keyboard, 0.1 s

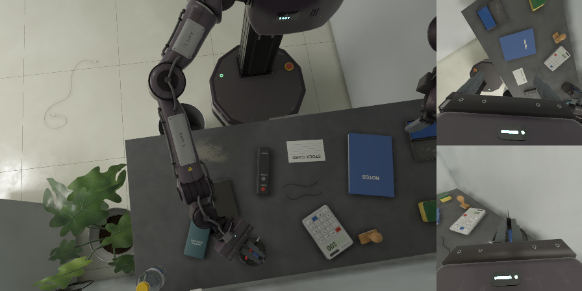R 116 955 -97, 75 35 -56, -60 -1 -80, 9. L 479 716 269, 7 100 -3, -41 0 -91, 110. Camera 1082, 0 97 23, 100 0 0

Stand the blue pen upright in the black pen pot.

R> f3 x9
